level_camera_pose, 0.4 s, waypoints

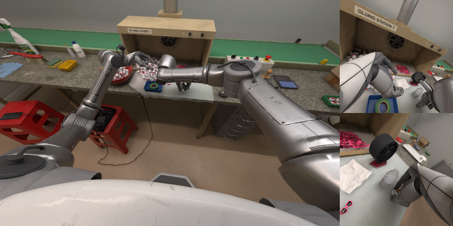R 88 527 577, 0 100 1, 98 -1 22, 6, tips 16 35 134, 16 67 135, 7 47 73, -11 44 64. L -107 381 628, 86 51 -4, -4 0 -100, 28, tips 14 -20 134, 16 -82 136, 7 -47 80, -11 -44 72. Camera 1294, 0 81 58, 100 0 0
R522632394500600501598499522006t500500500i500500500m500500500r500500500 L473595407586551496496500400028t500500500i500500500m500500500r500500500

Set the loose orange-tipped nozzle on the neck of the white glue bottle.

R522619394500600500598500521000t501509498i502490498m500501495r500501497 L473595407586551496495500400028t500500499r500501500
